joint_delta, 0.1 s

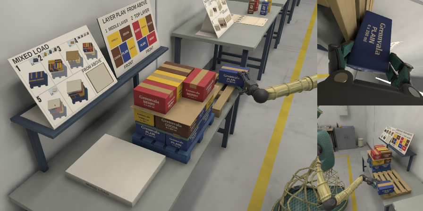R joints 33 42 113 109 -40 91 4, 767 -268 121, 85 -53 -6, 5 -2 100, 92. Torso joints 607. Base. Camera 65 1311 1040, 55 -61 -56, -74 -67 0

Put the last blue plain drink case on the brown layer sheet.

R500500501502468504502476 B500500500
